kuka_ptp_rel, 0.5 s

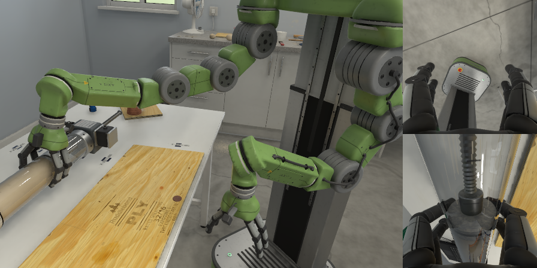R joints 3 52 19 31 148 102 11, 773 -237 88, 30 -2 -95, -66 72 -22, 52, tips 19 -33 145, 18 35 147, -18 41 147, -18 -33 146. L joints -13 -32 52 95 115 153 -117, 376 132 -20, 0 1 -100, 42 -91 -1, 126, tips 18 74 147, 18 -74 147, -18 -74 147, -18 74 147. Torso joints 580. Camera 780 540 567, -50 -74 -45, -84 54 5

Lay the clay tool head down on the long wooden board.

R: PTP_REL {A1 -3.22, A2 -12.61, A3 9.28, A4 9.31, A5 -5.61, A6 8.74, A7 -0.91}
R: GRIP(36.5)
L: PTP_REL {A1 0.03, A2 0.52, A3 -1.26, A4 0.39, A5 0.77, A6 -0.90, A7 0.75}
SET_torso({t1 3.7})
